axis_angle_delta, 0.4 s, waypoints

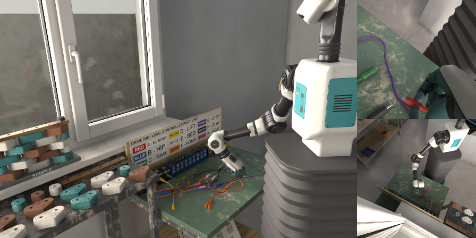R 201 -410 24, -5 -18 -98, -85 53 -6, 0, tips 18 35 106, 19 56 108, 6 44 67, -10 40 60, -21 40 54. Base. Camera 469 944 783, 1 -95 -30, -100 0 -4

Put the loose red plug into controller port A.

position: 9.2 1.6 1.3; rotation: 0.22 -0.63 0.74 29.6; gripper: 0.0; thumb: 0.3 2.2 -1.5; index: 0.5 -2.2 -1.7; middle: 0.0 0.0 -0.3; ring: 0.0 0.1 -0.3; little: 0.0 0.1 -0.2
base: 0.0 0.0 0.0
